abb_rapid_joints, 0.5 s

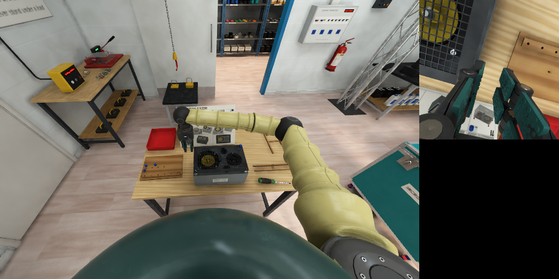R joints 74 23 96 105 -104 -94 -99, 656 72 199, -1 -1 -100, 1 100 -1, 24. Torso joints 815. Base. Head -5 48. Camera 129 -7 842, 67 -6 -74, -9 -100 0
MoveAbsJ [73.8,23.1,96.3,104.8,-103.9,-94.4,-98.9], vmax, fine, tool0;
g_MoveTo 23.9;
Set_torso [815.4];
Set_base [0.0,0.0,0.0];
Set_head [-5.0,48.0];

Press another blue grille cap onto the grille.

MoveAbsJ [71.5,9.6,93.2,93.7,-107.9,-91.7,-96.0], vmax, fine, tool0;
Set_head [-4.9,48.0];
